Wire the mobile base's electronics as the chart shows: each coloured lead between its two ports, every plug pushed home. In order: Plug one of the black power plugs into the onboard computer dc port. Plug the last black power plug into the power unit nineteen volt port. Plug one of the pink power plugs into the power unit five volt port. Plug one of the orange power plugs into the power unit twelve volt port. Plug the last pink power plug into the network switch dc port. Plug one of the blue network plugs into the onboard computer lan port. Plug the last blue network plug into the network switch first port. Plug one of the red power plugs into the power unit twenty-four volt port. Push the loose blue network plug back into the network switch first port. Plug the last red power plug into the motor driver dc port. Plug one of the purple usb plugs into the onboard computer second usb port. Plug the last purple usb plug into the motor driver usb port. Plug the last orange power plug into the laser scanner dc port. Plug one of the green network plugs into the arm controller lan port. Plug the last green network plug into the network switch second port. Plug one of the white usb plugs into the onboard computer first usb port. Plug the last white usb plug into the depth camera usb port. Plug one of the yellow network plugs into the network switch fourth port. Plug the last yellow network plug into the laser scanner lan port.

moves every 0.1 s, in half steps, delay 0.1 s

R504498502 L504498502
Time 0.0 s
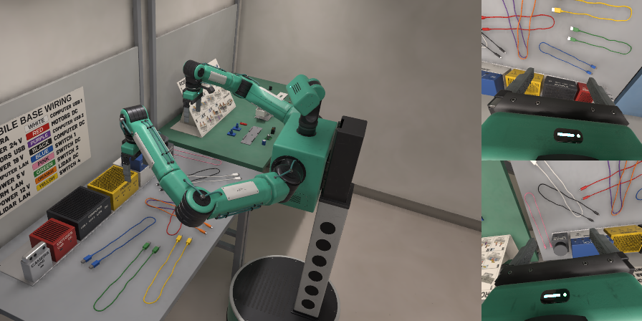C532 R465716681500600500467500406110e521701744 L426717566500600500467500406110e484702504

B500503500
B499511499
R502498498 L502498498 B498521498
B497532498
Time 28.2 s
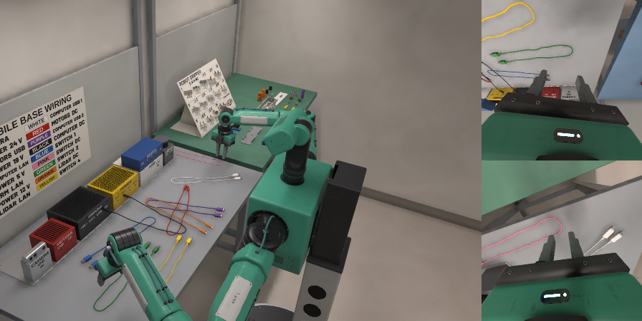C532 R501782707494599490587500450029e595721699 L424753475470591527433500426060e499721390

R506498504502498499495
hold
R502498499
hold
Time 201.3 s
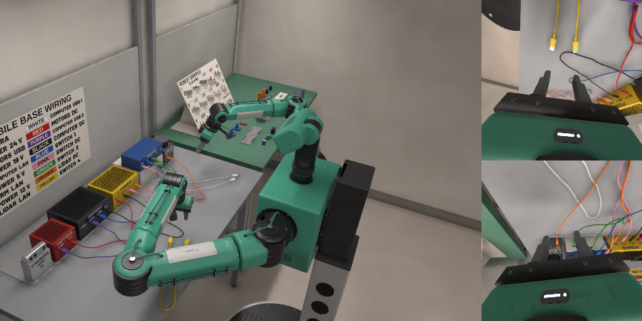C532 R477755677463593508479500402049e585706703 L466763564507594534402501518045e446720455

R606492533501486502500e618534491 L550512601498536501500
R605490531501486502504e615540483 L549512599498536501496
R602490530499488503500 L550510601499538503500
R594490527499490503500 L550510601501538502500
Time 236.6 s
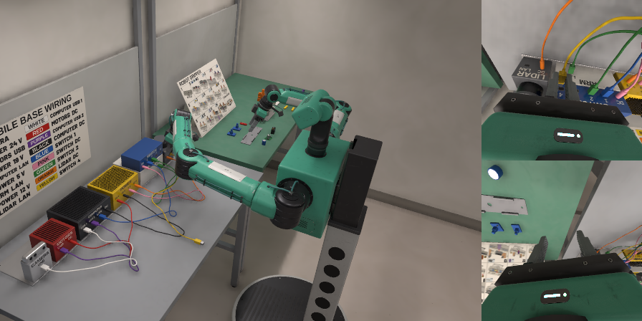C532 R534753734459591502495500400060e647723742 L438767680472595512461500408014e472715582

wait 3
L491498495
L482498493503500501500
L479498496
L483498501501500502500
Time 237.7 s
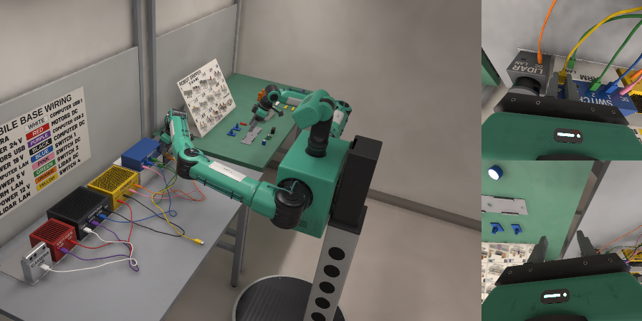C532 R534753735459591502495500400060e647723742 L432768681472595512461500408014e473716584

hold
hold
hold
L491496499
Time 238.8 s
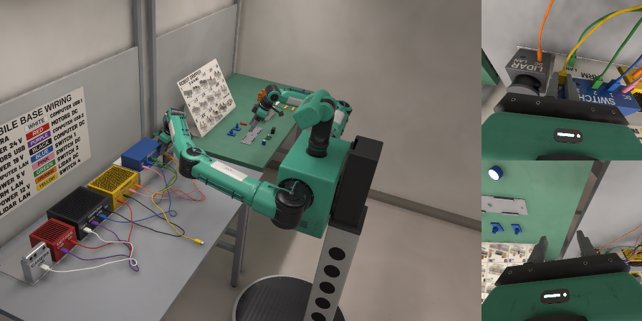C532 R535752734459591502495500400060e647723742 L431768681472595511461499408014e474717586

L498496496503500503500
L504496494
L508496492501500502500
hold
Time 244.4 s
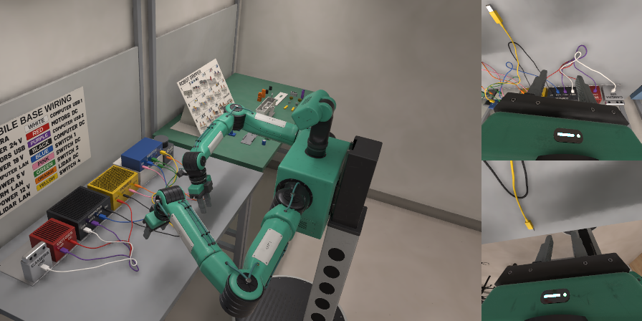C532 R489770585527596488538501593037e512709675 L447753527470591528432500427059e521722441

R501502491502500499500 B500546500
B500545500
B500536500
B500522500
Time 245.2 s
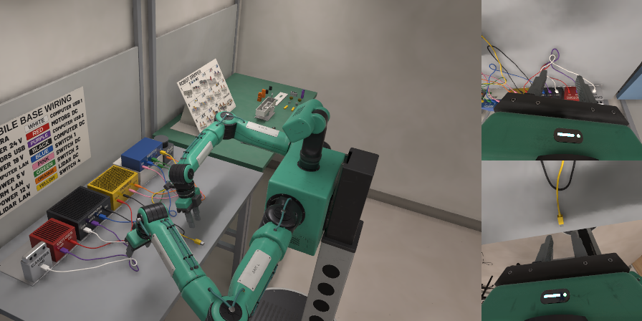C532 R481770563527596489538500593037e503709655 L438753506470591528431500427059e511722420

hold
hold
hold
hold
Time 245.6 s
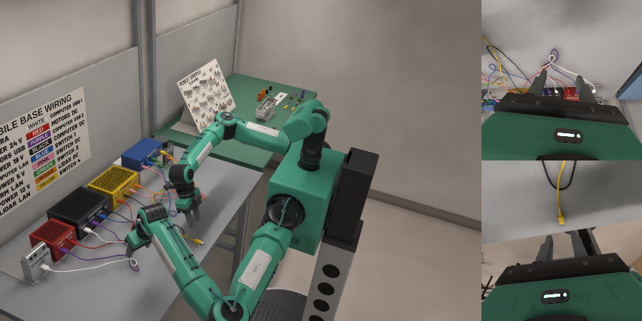C532 R480770562527596489538500593037e503710654 L438753505470591528432500427059e512722419

R510498518 L503498501
R519498535
R530498559500502500500
R538498573e529494572
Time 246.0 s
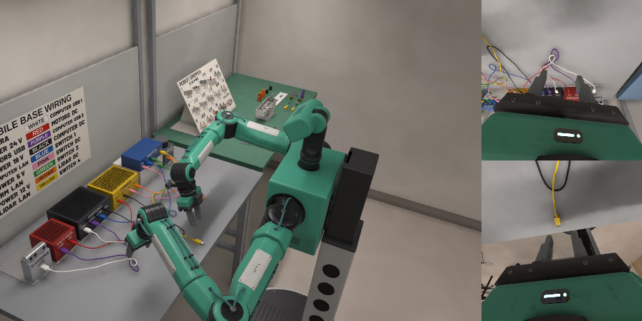C532 R482770566527596489538500593037e504710658 L438753505470591528432500427059e512722420

R539498577500502500500e533490573
R534498570500502500500
R526498554
R518498536
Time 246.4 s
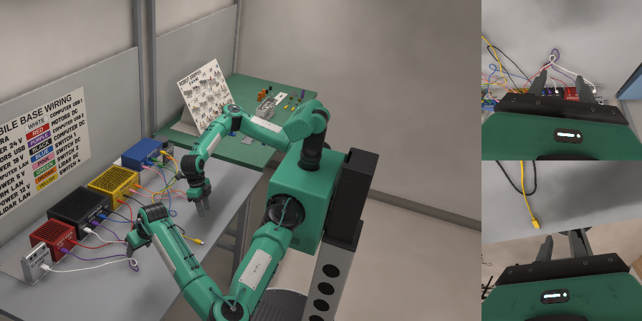C532 R489770581527596488539500592037e511708673 L438753506470591528432500427059e512722420

R510498518
R504498505
hold
R503498501500502500500
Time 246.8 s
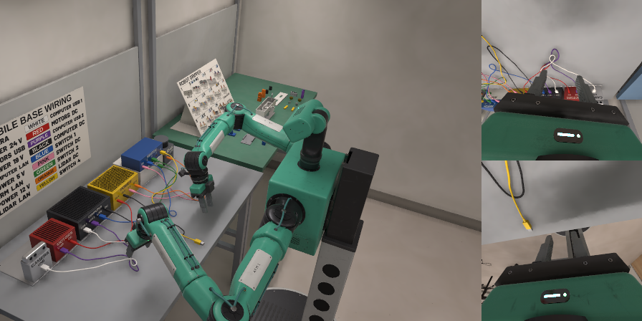C532 R491770586527596488539500592037e513709677 L438753506470591528432500427059e512722420

hold
R503498501
hold
hold
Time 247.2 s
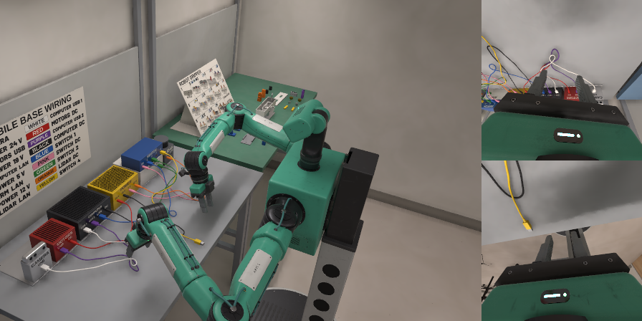C532 R491770586527596488540500592037e513709678 L438753506470591528432500427059e512722420

R502498499
R501498497
hold
hold
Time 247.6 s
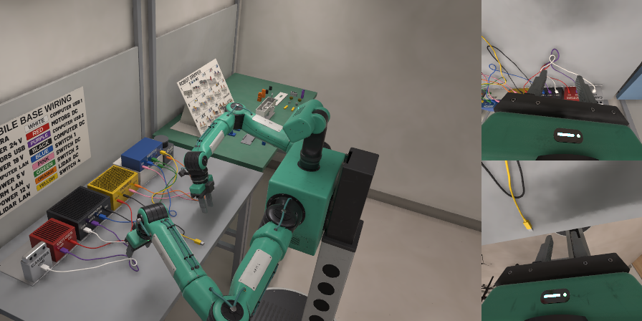C532 R491770586527596488540500592037e513709677 L438753506470591528432500427059e512722420

hold
B500504500
B500516500
R502500499 B500532500
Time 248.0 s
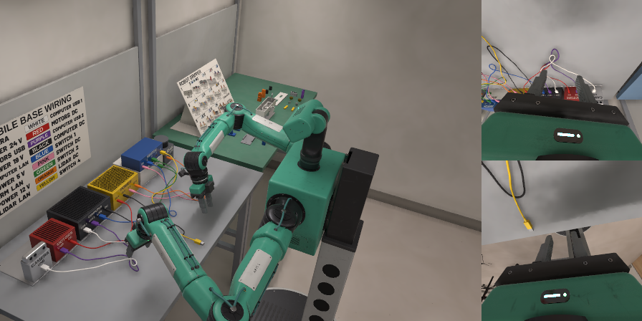C532 R491770585527596488540500592037e513709677 L438753505470591528432500427059e512722419

B500544500
B500548500
B500545501
B500534500
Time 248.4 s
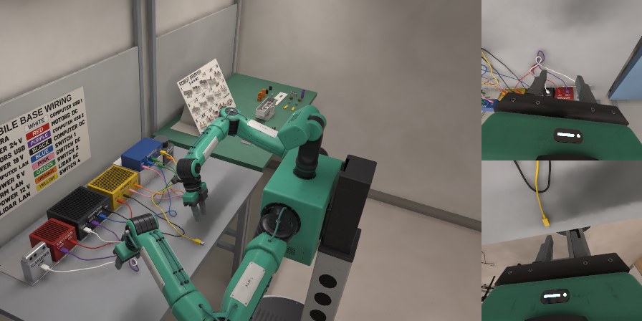C532 R484770570527596488540500592037e506709662 L431753490470591528432500427059e505722404

B500517500
hold
hold
hold
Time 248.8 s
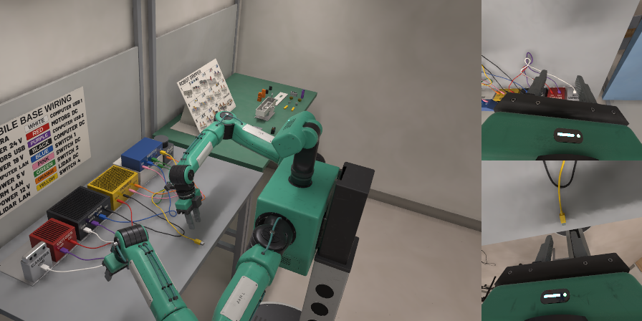C532 R481770562527596488540500592037e503709654 L428753482470591528432500427059e501722396

hold
hold
hold
hold
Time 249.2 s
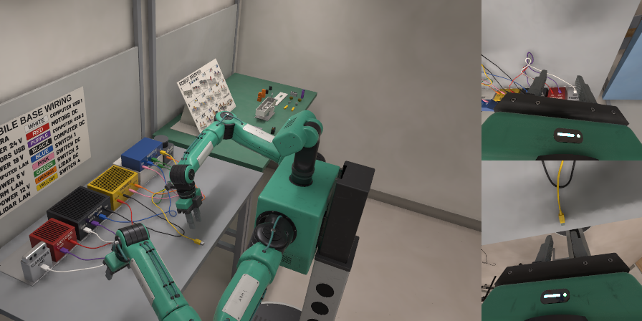C532 R481770561527596488540500592037e503709653 L428753481470591528432500427059e502722396

hold
hold
hold
R501524502
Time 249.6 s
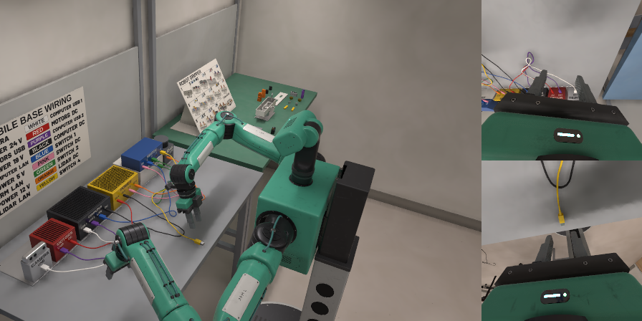C532 R481770562527596488540500592037e503709654 L428753482470591528432500427059e502722396

R501548506
R501554506
R500542504
R501524502
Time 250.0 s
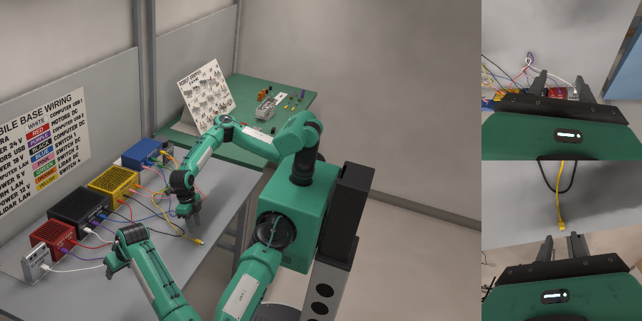C532 R481778563527595488540500592037e503714654 L428753482470591528432500427059e502722396

hold
hold
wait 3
R503498503
hold
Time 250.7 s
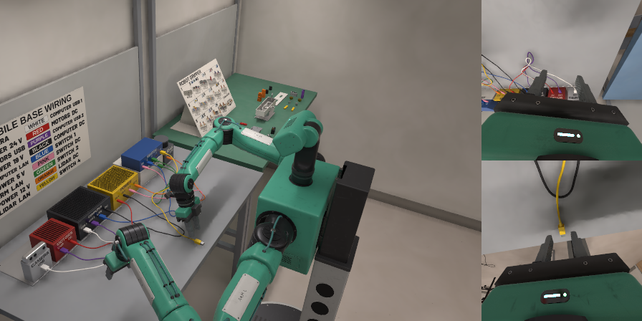C532 R480781563527596488540500592037e502716654 L428753482470591528432500427059e502722396

hold
hold
R507514497500502500495e499500498
R513532494500502500492 Le496500502
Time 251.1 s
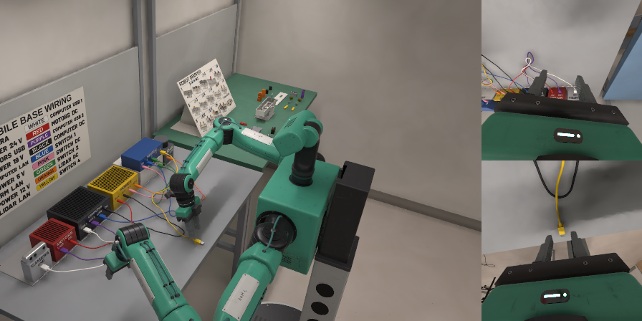C532 R481781563527596488540500592037e503716654 L428753482470591528432500427059e502722396

R515540494500502500500
R514540496
R514536496
R510524498
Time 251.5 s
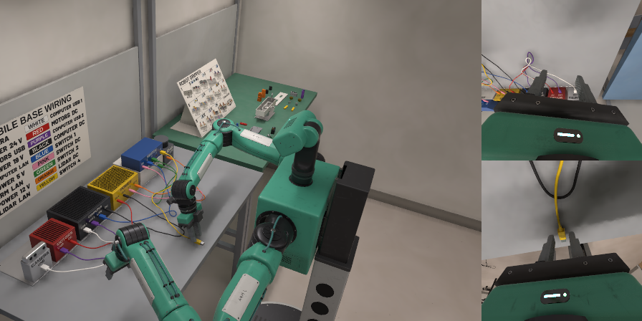C532 R483789562527595488541500591029e502719653 L428753482470591528432500427059e502722396

R508512499
hold
hold
R501498502500500500471
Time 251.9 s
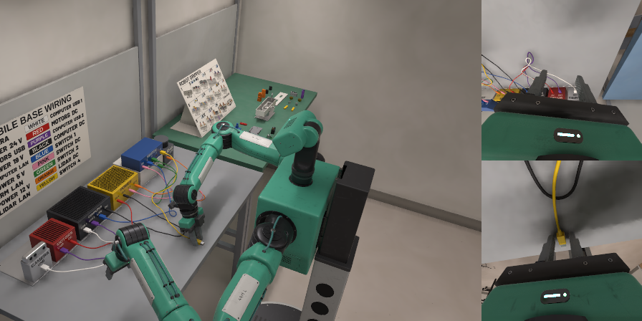C532 R484793561527595488541500591029e502721653 L428753482470591528432500427059e502722396

hold
hold
hold
hold
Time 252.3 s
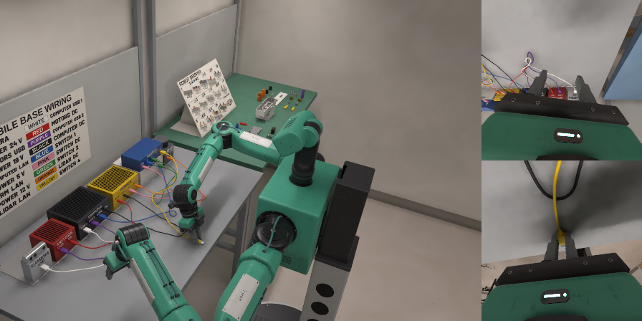C532 R484793561527595488541500591014e502721653 L428753482470591528432500427059e502722396

hold
R503474503500504500500
R502448510500510500500
R497428534500528500500
R491418560500548500500e547454565
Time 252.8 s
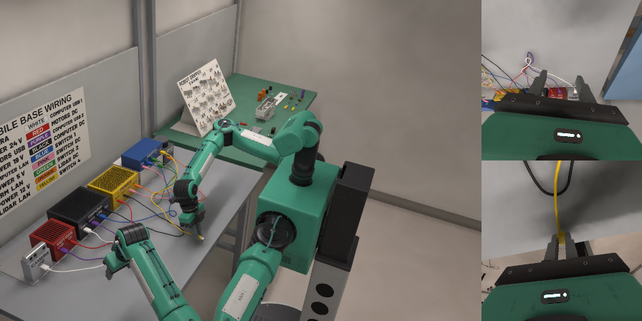C532 R484786563526596486546500589014e503718655 L428753482470591528432500427059e502722396

R489412581498562501500e568446582
R487410586497566499500e576448581
R485410587499568498500e579452573
R485412587499570498500e582454565
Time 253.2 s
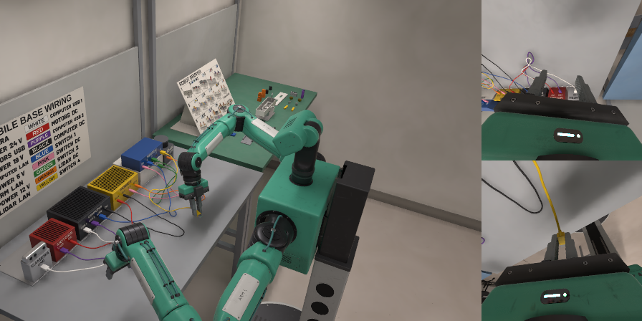C532 R481768579518595475580501560014e516708671 L428753482470591528432500427059e502722396

R483422592500570500500e584460560
R481440597500568500500e581472552
R478462607499568498500e582484550
R477480614497570499500e583496547
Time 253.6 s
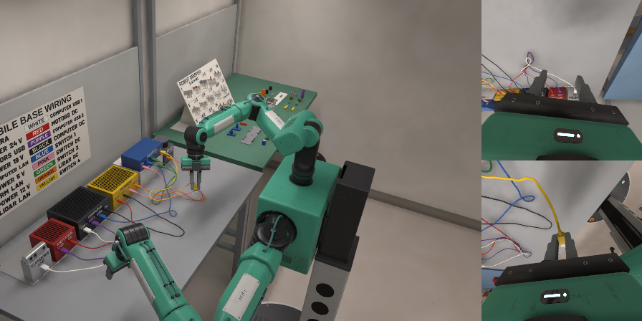C532 R476753599504595469599500512014e534699684 L428753482470591528432500427059e502722396

R479492620498570501500e581502542
R478498622501568502500e577506537
R479498624501570502500e572506530
R481498623500570500500e562506523
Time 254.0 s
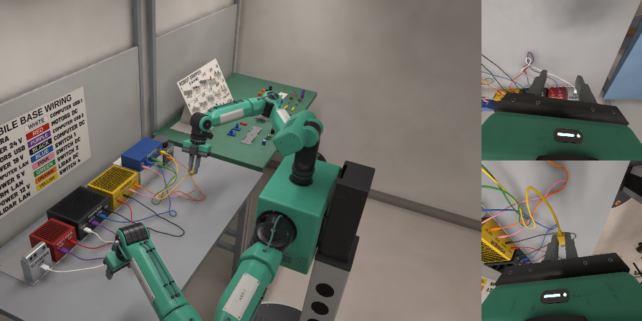C532 R471752624488595470593500463014e552699694 L428753482470591528432500427059e502722396

R479498624500570500500e556506519
R477500625500568500500e545504513
R478506622501568502500e537506510
R480514622501570502500e530510509
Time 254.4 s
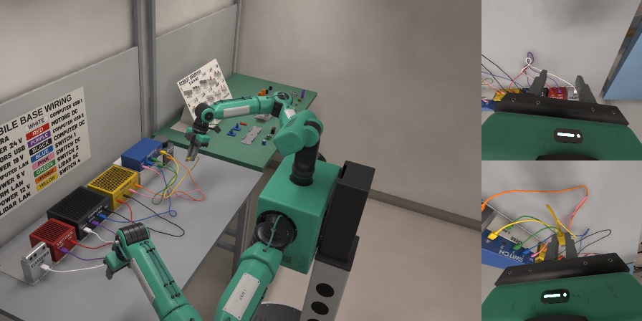C532 R466752650475595479562499422014e564700698 L428753482470591528432500427059e502722396

R483534612501570502500e518510506
R479550605501570502500e506514504
R481564602501570502500e499514503
R482572601500570500500
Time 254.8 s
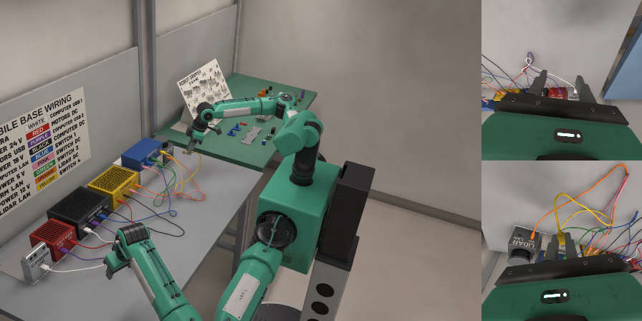C532 R461760673467594494516500401014e569703700 L428753482470591528432500427059e502722396

R484570596501568502500
R482570590503564501500
R473564575503548501500
R462556553501530502500
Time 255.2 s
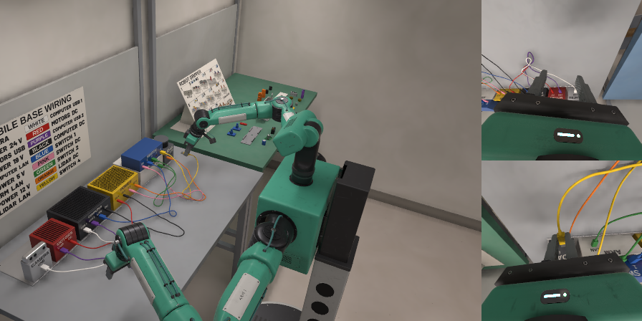C532 R457775694468594510469500405014e567707700 L428753482470591528432500427059e502722396

R461540532e451510488
R468526516e456506488
R483510505500500500500e475508493
Re488506497
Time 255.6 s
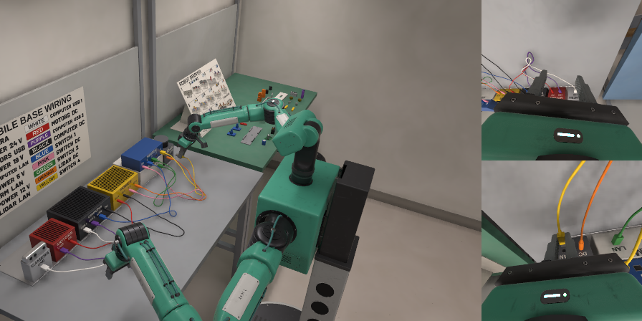C532 R449783700469594513461500408014e558709698 L428753482470591528432500427059e502722396

hold
hold
hold
hold
R501500497
